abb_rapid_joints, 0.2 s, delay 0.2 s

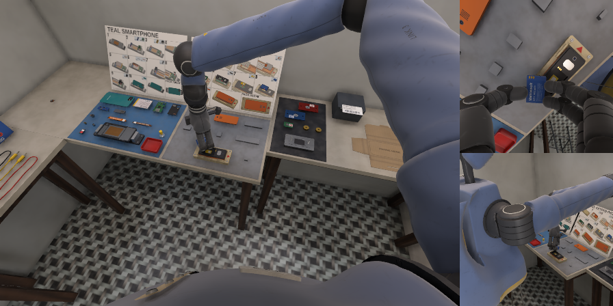R joints 94 13 -111 102 -69 -1 -19, 681 70 857, 1 1 -100, -95 -30 -1, 26, tips 0 -26 159, 15 22 160, -15 22 160. Torso joints 733. Base. Head -4 54. Camera 131 -8 1538, 58 -3 -81, -6 -100 0
MoveAbsJ [94.4,13.2,-111.1,102.2,-69.0,-0.6,-19.3], vmax, fine, tool0;
g_MoveTo 26.1;
Set_thumb [0.0,-26.1,158.8];
Set_index [15.2,22.4,160.2];
Set_middle [-15.2,22.4,160.0];
Set_torso [733.0];
Set_base [0.0,0.0,0.0];
Set_head [-3.6,54.2];

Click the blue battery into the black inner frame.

MoveAbsJ [91.5,15.7,-108.6,106.2,-72.0,-4.2,15.5], vmax, fine, tool0;
g_MoveTo 11.4;
Set_thumb [0.0,-21.2,157.0];
Set_index [15.2,17.8,158.9];
Set_middle [-15.2,18.5,158.2];
Set_torso [734.1];
Set_base [0.0,-0.1,0.0];
